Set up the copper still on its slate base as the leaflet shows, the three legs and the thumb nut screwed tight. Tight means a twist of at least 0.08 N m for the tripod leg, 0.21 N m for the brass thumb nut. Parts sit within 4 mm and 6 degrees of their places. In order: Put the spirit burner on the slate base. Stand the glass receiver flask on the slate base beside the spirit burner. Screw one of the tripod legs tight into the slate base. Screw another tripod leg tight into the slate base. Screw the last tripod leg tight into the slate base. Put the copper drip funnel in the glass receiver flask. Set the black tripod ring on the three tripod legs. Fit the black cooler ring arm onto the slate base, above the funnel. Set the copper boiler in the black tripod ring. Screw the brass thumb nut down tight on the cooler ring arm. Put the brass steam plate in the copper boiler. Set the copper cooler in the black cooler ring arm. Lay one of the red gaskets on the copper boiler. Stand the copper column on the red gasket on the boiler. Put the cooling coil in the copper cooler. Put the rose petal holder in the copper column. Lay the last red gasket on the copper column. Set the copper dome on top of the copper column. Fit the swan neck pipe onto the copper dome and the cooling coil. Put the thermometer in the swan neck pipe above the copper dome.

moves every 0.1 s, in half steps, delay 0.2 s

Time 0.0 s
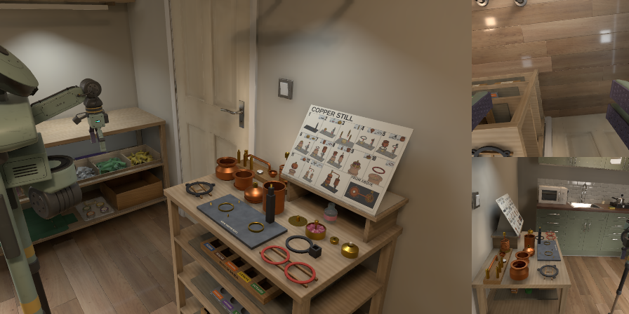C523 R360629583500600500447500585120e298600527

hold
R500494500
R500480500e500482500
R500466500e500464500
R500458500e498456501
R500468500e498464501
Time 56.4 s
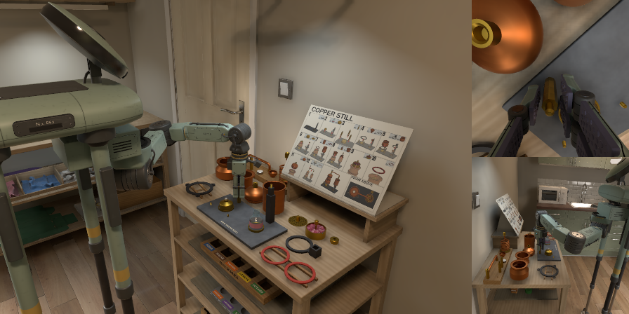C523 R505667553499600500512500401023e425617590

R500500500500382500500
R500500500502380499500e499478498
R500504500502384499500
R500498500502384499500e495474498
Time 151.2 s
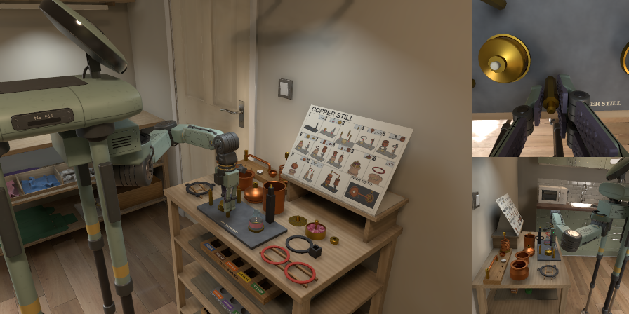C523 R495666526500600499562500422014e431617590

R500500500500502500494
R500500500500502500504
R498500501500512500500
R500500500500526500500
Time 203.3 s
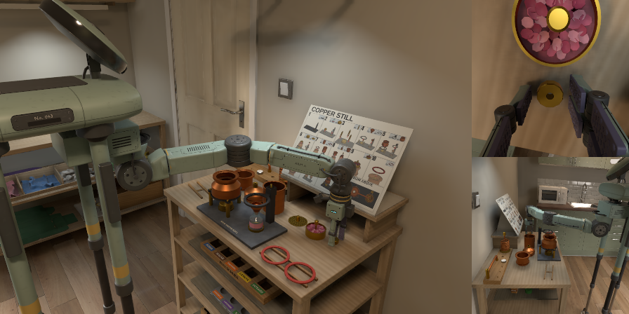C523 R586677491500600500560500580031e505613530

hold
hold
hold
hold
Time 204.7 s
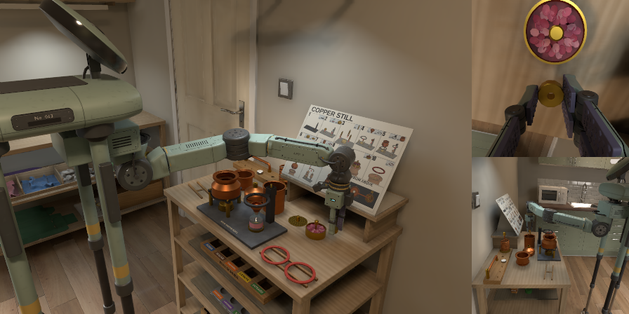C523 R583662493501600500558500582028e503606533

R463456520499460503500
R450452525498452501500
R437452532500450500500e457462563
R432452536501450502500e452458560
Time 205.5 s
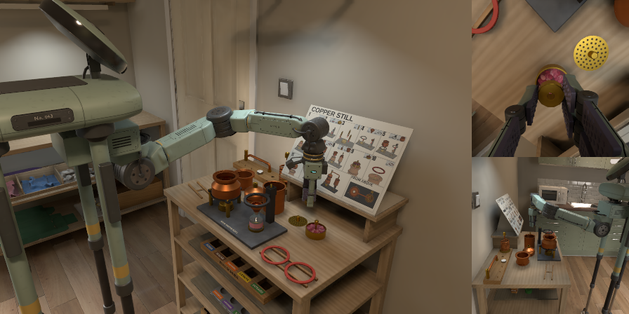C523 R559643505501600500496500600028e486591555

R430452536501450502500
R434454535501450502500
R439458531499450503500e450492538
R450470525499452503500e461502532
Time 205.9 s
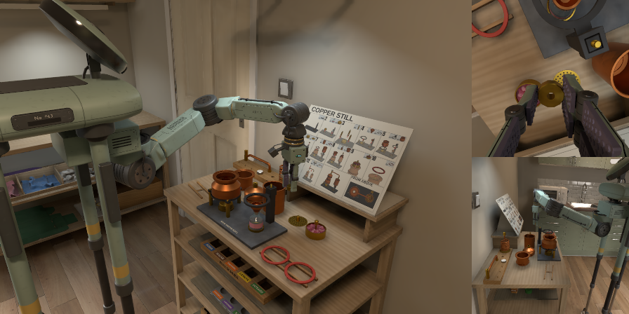C523 R546634512501600500465500594028e473583564

R461484521499456503500
R466498519501472502500
R468506518500488500500
R476518511
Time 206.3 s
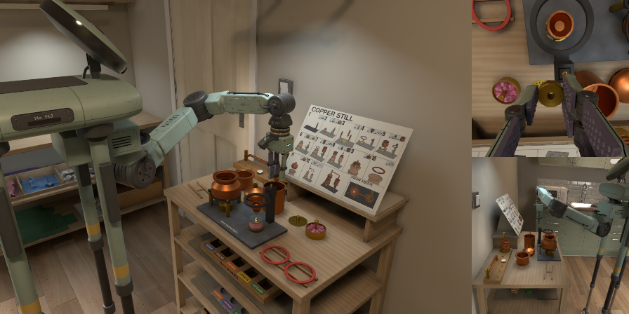C523 R537630516500600500439500579028e465583569

R489524506
R496518501
hold
hold
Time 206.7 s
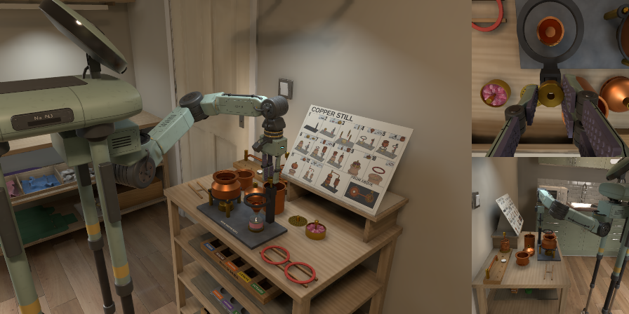C523 R534634518500600500438500579028e462585572

hold
hold
R500504500502500499500
R500508500
R501510497502500499500
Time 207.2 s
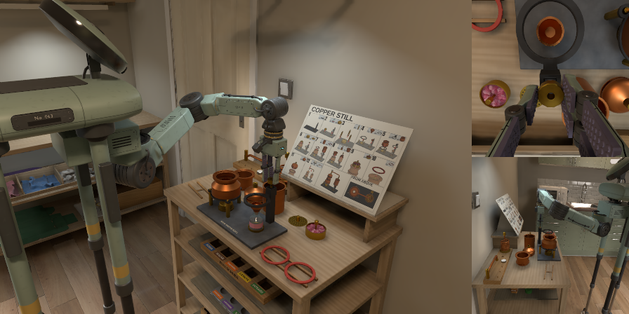C523 R534634518500600501438500579028e462585572

R501510497
R500510500
R499510503
R501510502
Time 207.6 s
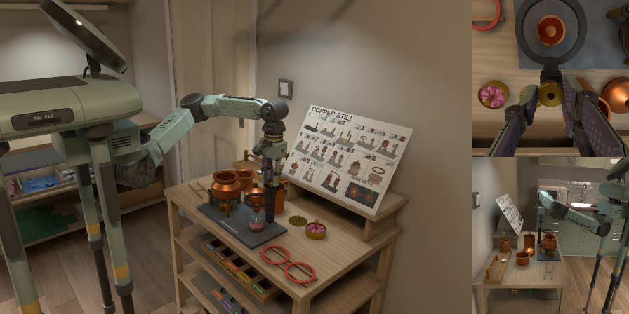C523 R534636518500600501438499579028e463585572

R500508500e496498501
R500506500
R500498500
hold
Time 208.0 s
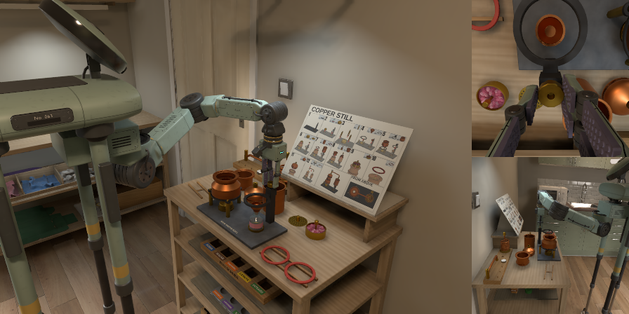C523 R534637518501600501438500579028e463585572

hold
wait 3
R500496500500524500500
R500496500500552500500
R500496500500582500500
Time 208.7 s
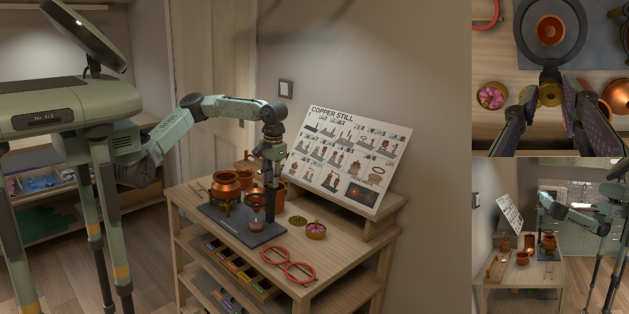C523 R534637518501600501443500582028e463586573

R500496500501606502500e513532506
R500496500503616501500
R500496500503618501500e511528502
R501496502503620501500e503504501
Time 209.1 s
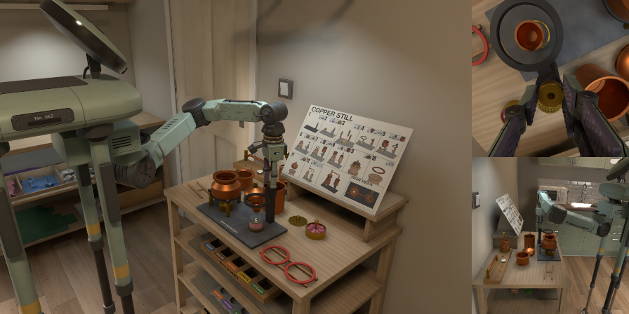C523 R534637518500600501500499600028e465593574

R501496502503618501500e499492498
R503496501502620499500e502500499
R503496501500618500500e499492498
R503496501500618500500e501496497
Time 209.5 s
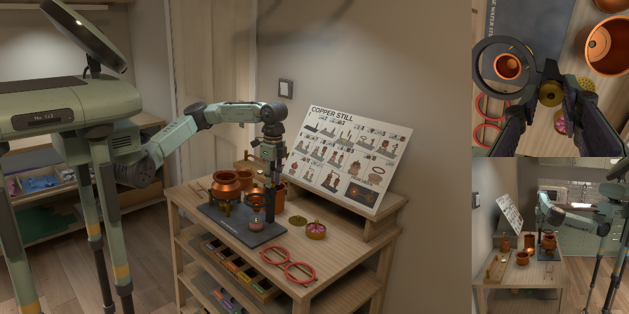C523 R534637518500600501576499565028e466595574

R503496501503620501500e499494498
R503496501503620501500e501494497
R503496501502620499500e504504499
R503496501500620500500e500498500
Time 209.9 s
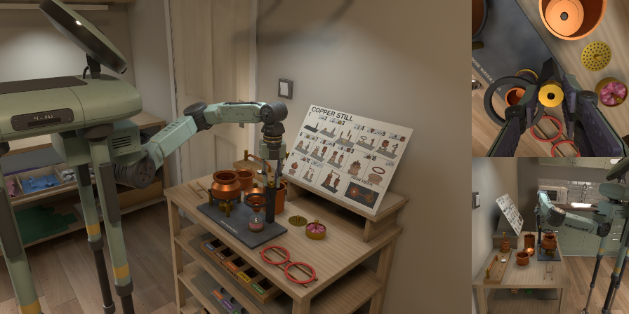C523 R534637518500600501599500484028e465594574

R502496499501618502500e501494497
R504496499503620501500e504500499
R504496499502618499500e499492498
R502496499500620500500e501496497
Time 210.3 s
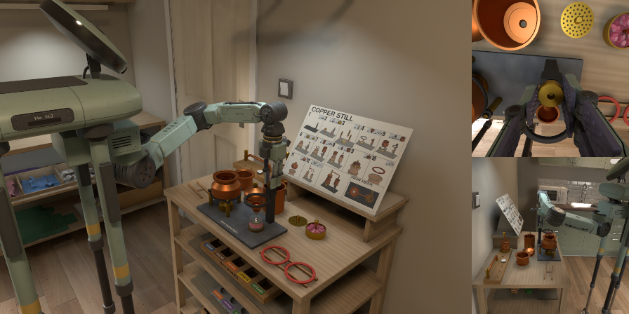C523 R534637518500600501542501409028e466595574

R502496499501614502500
R502496499503598501500e511520500
R501496497502568499500
R501496497500538500500
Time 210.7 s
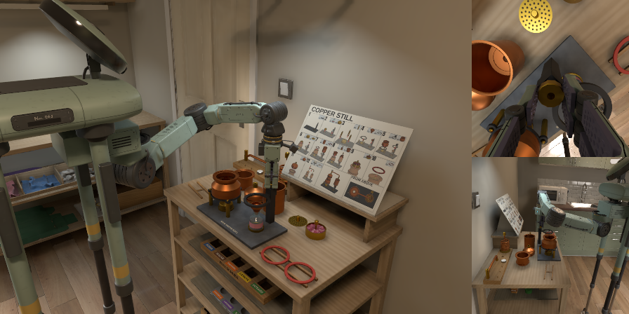C523 R534637518500600501464501407028e467597574

R501496497500514500500
hold
hold
R500500500
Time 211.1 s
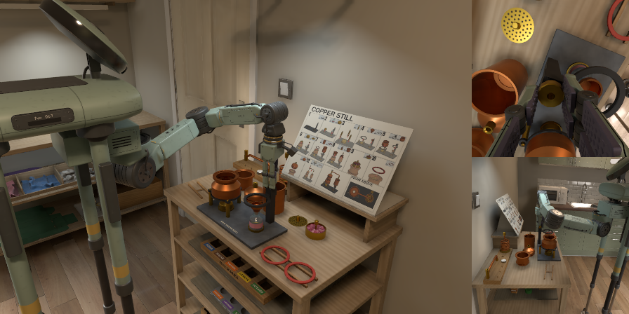C523 R534637518500600501448501414028e467599574

hold
hold
hold
R500500500500500500500
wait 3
R500500500500500500514
R500500500500500500510
hold
hold
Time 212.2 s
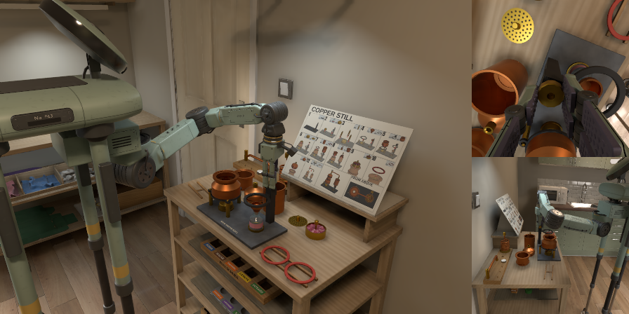C523 R534637518500600501448501414030e467599574

R500498500500494500500
R500496500499472498500
R502496499499446498500
R502498499499416498500e493476498
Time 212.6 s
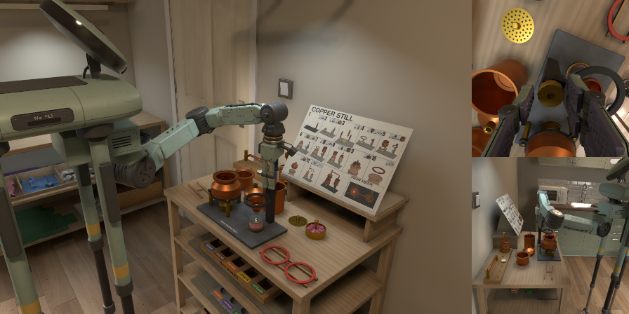C523 R534637518501600501455501411038e467599574

R499500498499394498500
R497500499499384498500e488466496
R500500500499380498500e487462494
R500500500497382499500
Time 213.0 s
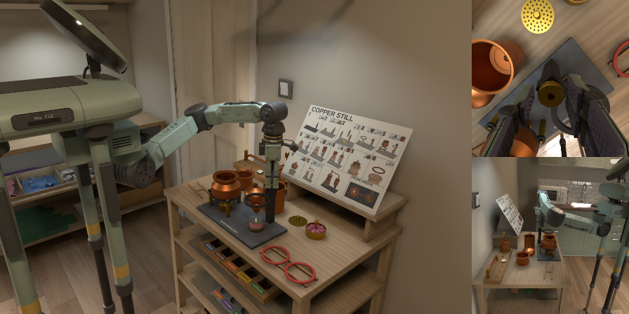C523 R534637518501600501514501401038e465593574

R500500500497380499500e487464494
R500500500497378499500
R500498500499380498500e497486497
R500500500499382498500
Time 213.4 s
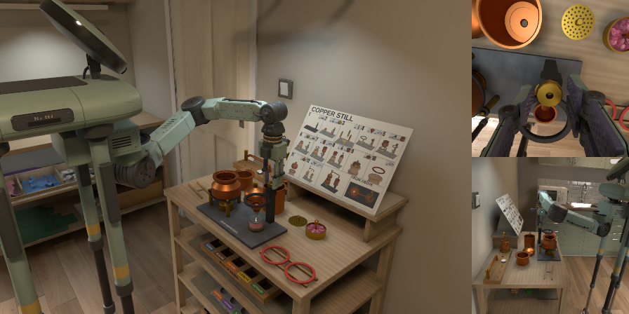C523 R534637518501600501590500457038e462586573

R500500500499380498500e502500499
R500500500497384499500
R500500500497380499500e503506501
R501500502500378500500
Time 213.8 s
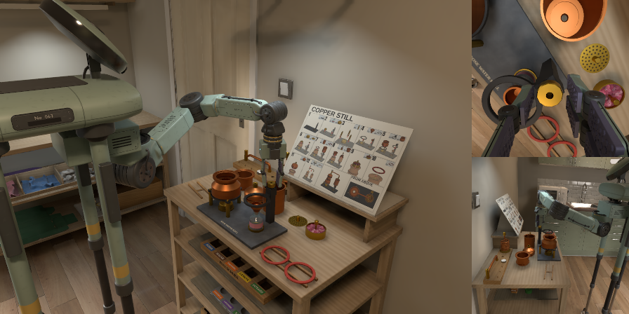C523 R534637518501600501595499530038e462585572

R502500499500382500500e502500499
R500500500499382498500e501504502
R500500500499382498500e501506502
R500500500499382498500e501504502
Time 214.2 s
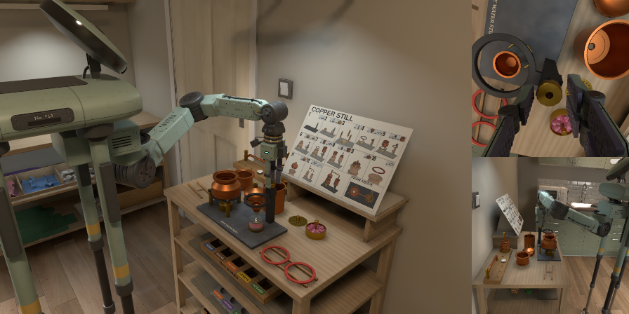C523 R534637518501600501537499593038e463585572

R500500500499382498500
R500500500497382499500e501504502
R500500500497382499500
R500500500499380498500e501504502
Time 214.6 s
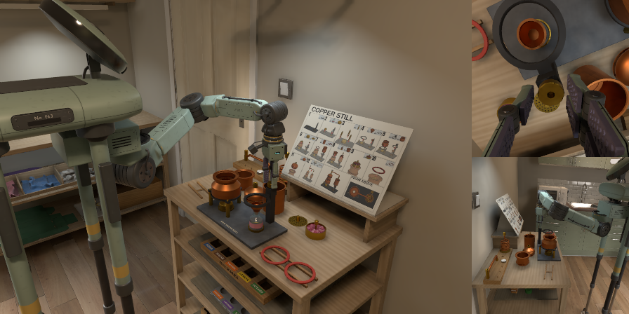C523 R534637518501600501444499583038e462585572

R500500500499382498500
R500500500499382498500e500500500
R500500500499384498500e502502499
R500500500499408498500
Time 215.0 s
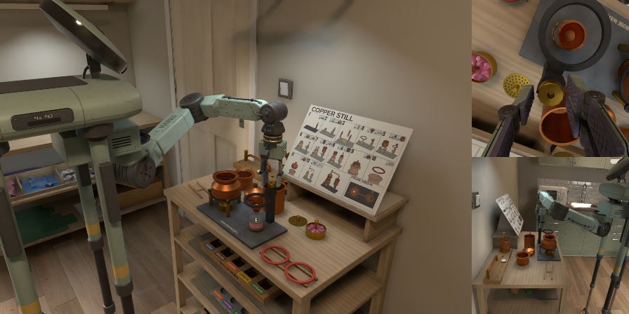C523 R534637518501600501402501522038e462585572

R500500500500434500480
R500498500500466500500
hold
R500500500
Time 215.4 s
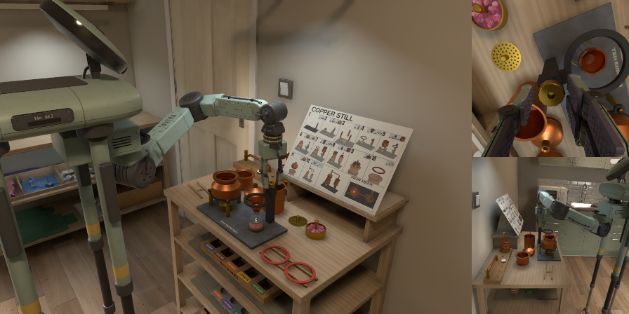C523 R534637518501600502407501462035e462584572

hold
R500500500500500500500
hold
hold
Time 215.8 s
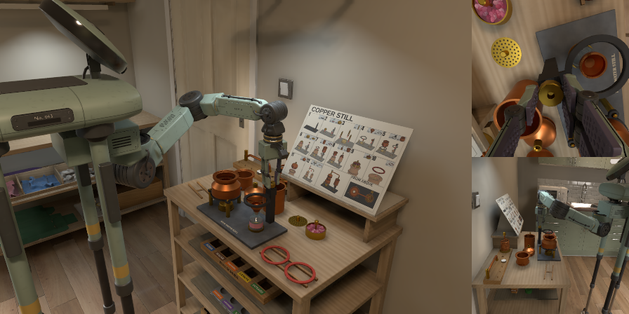C523 R534637518501600502408501461028e462584572

R500500500500506500500
R500500500500526500500
R500500500500554500500
R500500500501586502500e508524505
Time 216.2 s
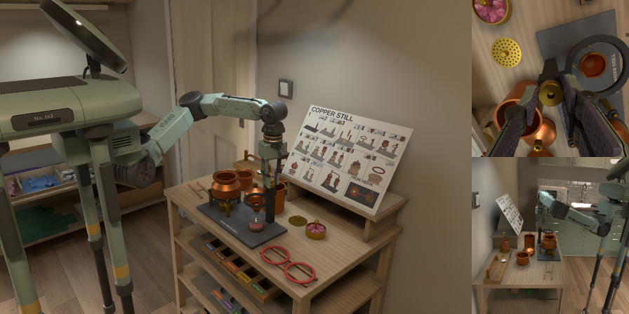C523 R534637518501600501405501468028e462585572

R500500500501608502500
R500500500501618502500e513534506
R501500502501618502500
R501500502501622504500e514532503
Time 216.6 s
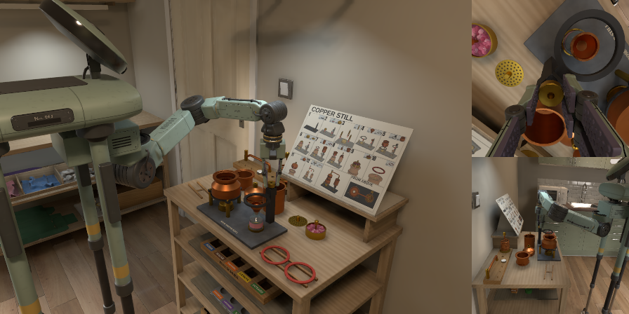C523 R534637518501600501404501528028e464591574

R501500502503622503500e506504498
R503502501503620501500e501494497
R503502501503618501500e504504499
R503502501503620501500e501494497
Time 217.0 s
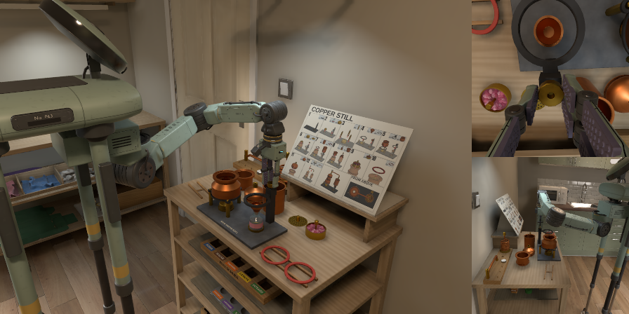C523 R534637518501600500471500596027e465594574

R503502501503622501500e501494497
R503502501502620499500e499494498
R503502501502620499500e500496500
R503502501502620499500e504504499
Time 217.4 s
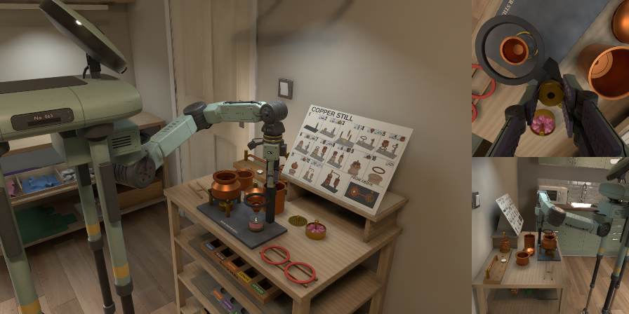C523 R534637518500600500546500589027e465594574

R503502501502622499500e499494498
R502502499502620499500e502496499
R502502499502620499500e504508500
R502502499502620499500e502498499
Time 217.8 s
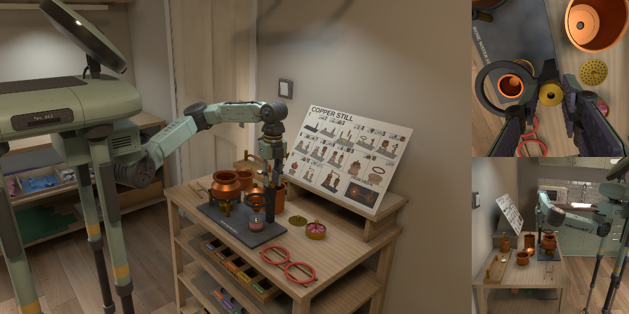C523 R534637518500600500598500522027e465594574

R502502499502618499500e502498499
R502502499503622501500e499494498
R502502499501620502500e500496500
R502502499501620502500e504504499
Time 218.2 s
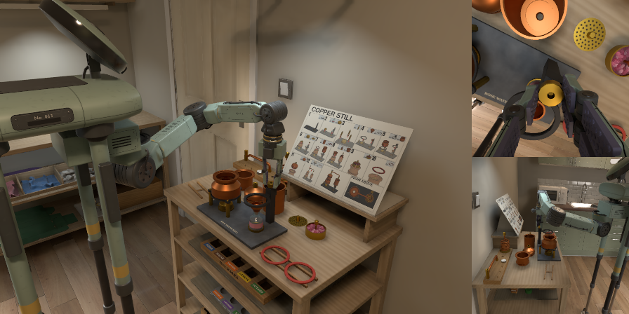C523 R534637518501600501579500439027e465595574

R502502499501618502500e501494497
R502502499503620501500e503496497
R501502497503614501500
R502500499503596501500e511520500
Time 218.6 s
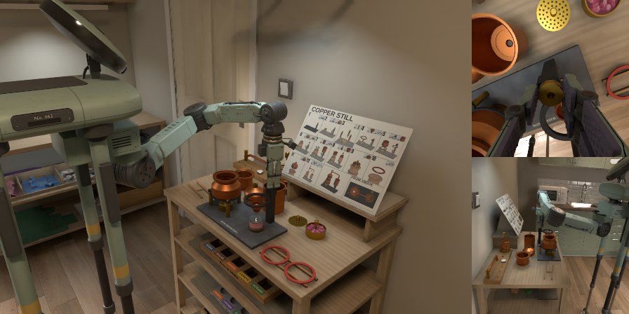C523 R534637518501600501504501400027e465594574

R502500499503568501500
R500500500500536500500
hold
hold
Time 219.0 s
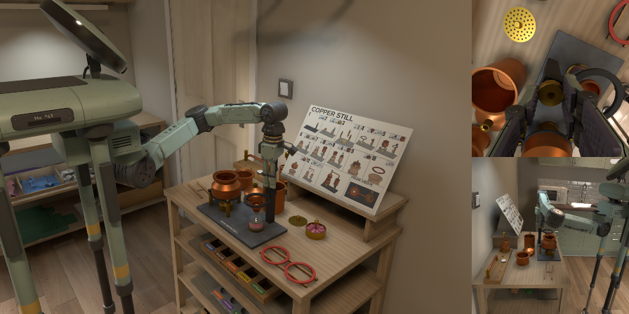C523 R534637518500600501446501416027e467598574

R500500500500500500514
R500500500500500500510
hold
hold
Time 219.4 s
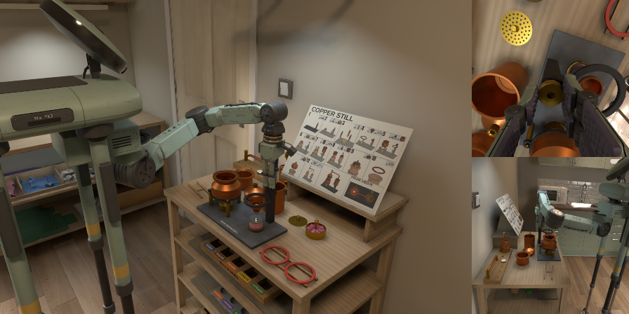C523 R534637518501600501444501417032e467598574

hold
R500500500500486500500
R500500500500462500500e496486500
R500500500499434498500
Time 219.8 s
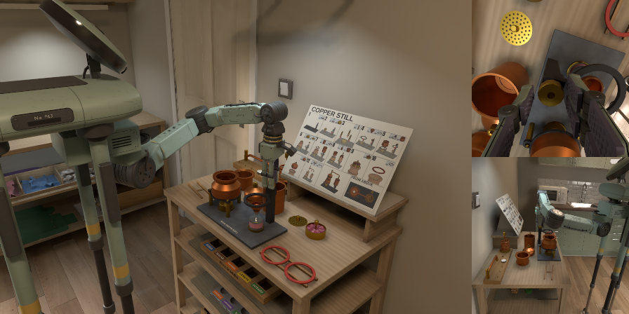C523 R534637518501600501445501417038e467598574

R500500500499406498500e490472497
R500502500500392500500
R500500500500388500500e490466495
R499500498499386498500
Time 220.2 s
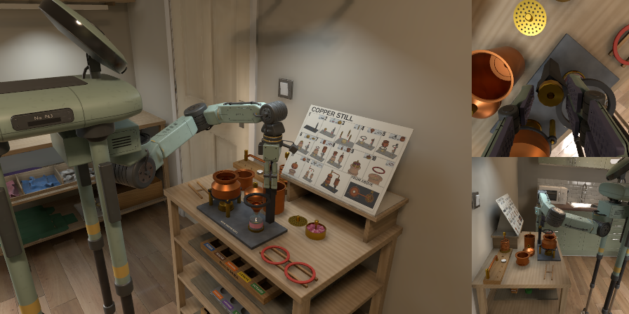C523 R534637518501600501506501400038e465593574

R500498500499386498500e487464494
R500500500499386498500
R501500502499386498500e495486498
R500500500497386499500
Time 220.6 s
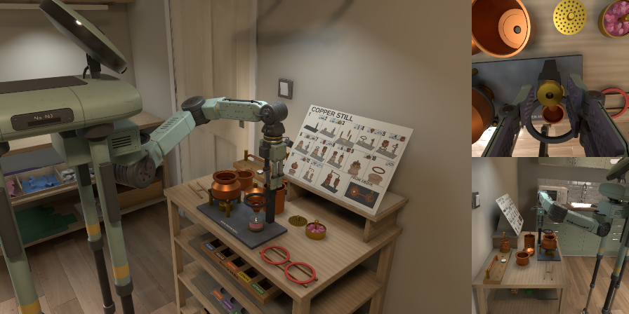C523 R534637518501600501572501430038e463586572

R500500500497384499500e498498501
R500500500499384498500e502502499
R500500500499384498500e503508501
R500500500499386498500e503504501
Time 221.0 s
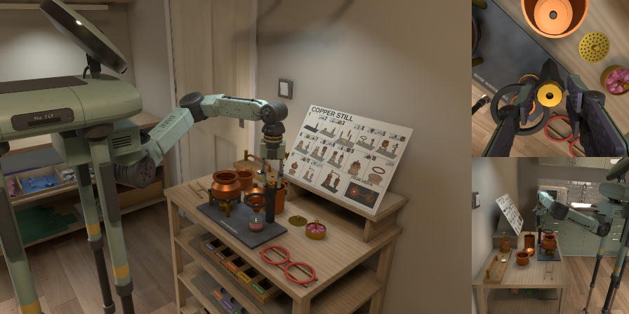C523 R534637518501600501598499517038e462585572

R500500500499384498500
R500500500499384498500e503502501
R500500500497386499500
R500500500497386499500e503506501
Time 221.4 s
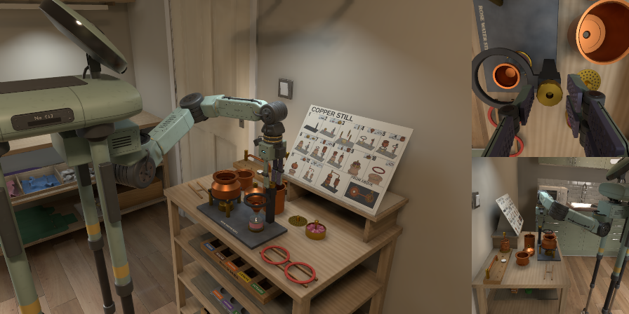C523 R534637518501600501562498579038e462585573

R500500500500386500500
R501500497500386500500e502500499
R500500500499386498500e502502499
R500500500499384498500
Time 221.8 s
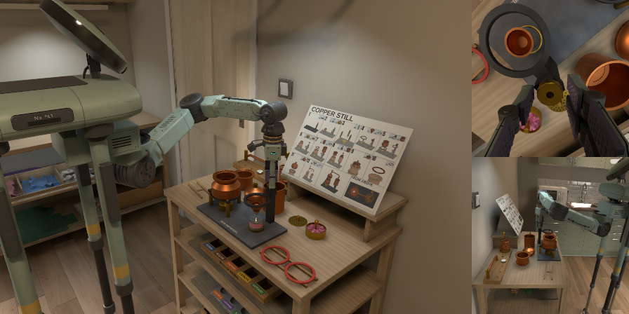C523 R534637518501600501483499599038e463585572

R500500500499386498500e499502503
R500498500499400498500
R500500500497422499480
R501500502500450500500
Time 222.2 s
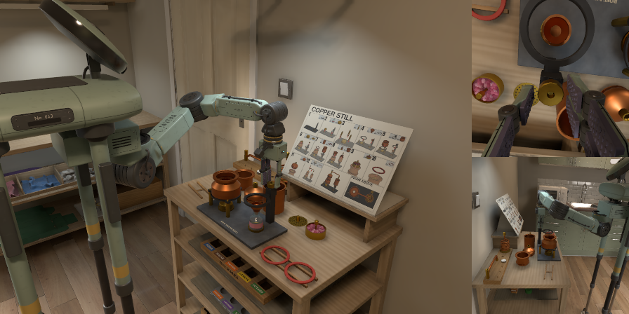C523 R534637518501600501412500548038e463585572

R500500500500478500500
hold
hold
hold
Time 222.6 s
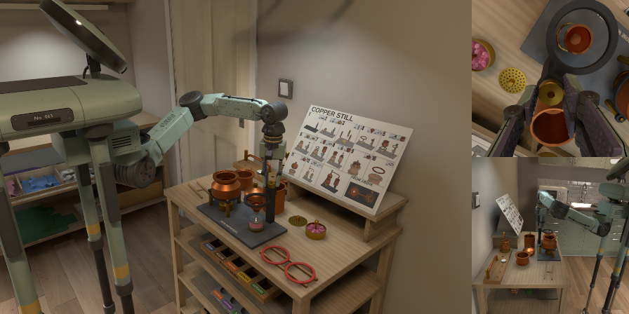C523 R534637518501600501404500527028e462584572

hold
hold
hold
R500500500500514500500
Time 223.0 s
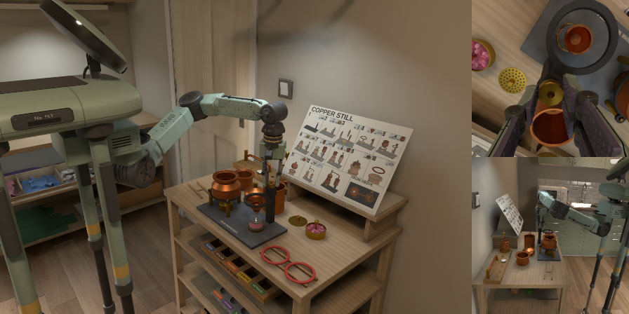C523 R534637518501600501404500527028e462584572

R500500500500538500500
R499500498500568500500e507520506
R499500498501594502500
R500500500501608502500e513532506
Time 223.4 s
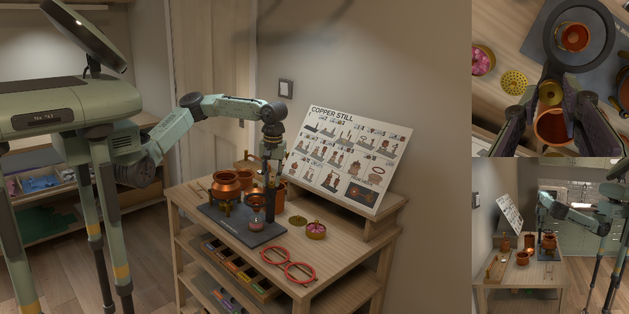C523 R534637518501600501415500552028e463586573

R500500500501614502500
R500500500501614502500e512532504
R500500500503616501500
R500500500503616501500e504502499
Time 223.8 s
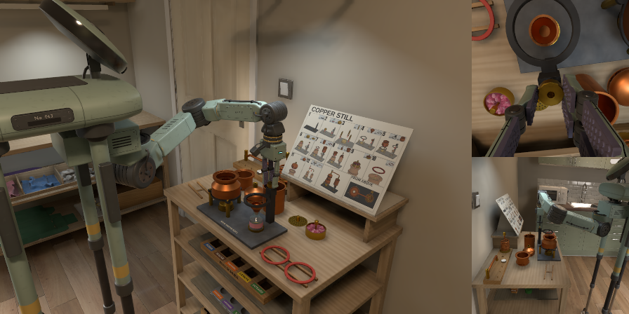C523 R534637518501600501468500595028e465594574

R500500500503614501500e501492497
R501500502503614501500e504498499
R501500502503616501500e499492498
R501500502503614501500e501496497
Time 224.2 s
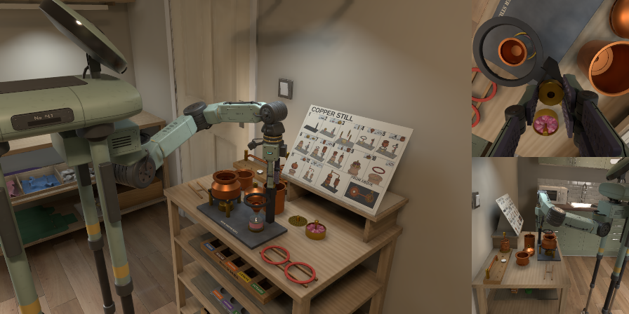C523 R534637518501600500558500581028e466595574

R503500501502614499500e500496500
R503500501502614499500e499494498
R503500501502616499500e503504501
R503500501502614499500e502502499
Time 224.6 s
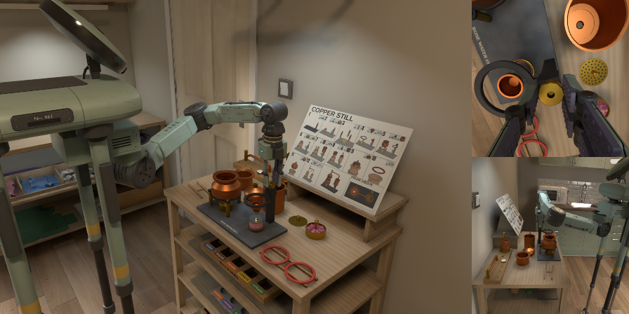C523 R534637518500600500598500521028e465594574

R503500501502612499500e499494498
R503500501503616501500e504504499
R503500501503616501500e500494500
R503500501501616502500e499492498
